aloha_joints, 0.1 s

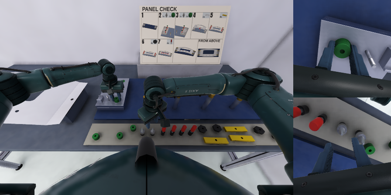R joints 84 21 -92 115 -97 89 -123, 342 -24 83, 0 -1 -100, -61 79 -1, 38. L joints 86 36 -96 86 87 -81 50, 517 181 58, 0 -1 -100, 0 100 -1, 29. Torso joints 355. Base. Head 0 46. Camera 110 0 488, 70 0 -72, 0 -100 0
[1.494, 0.633, -1.671, 1.499, 1.523, -1.418, 0.873, 0.26, 1.464, 0.371, -1.609, 2.016, -1.697, 1.555, -2.145, 0.34, 0.355, 0.000, 0.000, 0.000, 0.000, 0.798]

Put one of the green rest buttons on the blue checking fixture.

[1.494, 0.633, -1.670, 1.498, 1.523, -1.417, 0.873, 0.39, 1.464, 0.371, -1.608, 2.016, -1.696, 1.555, -2.145, 0.34, 0.355, 0.000, 0.000, 0.000, 0.000, 0.798]
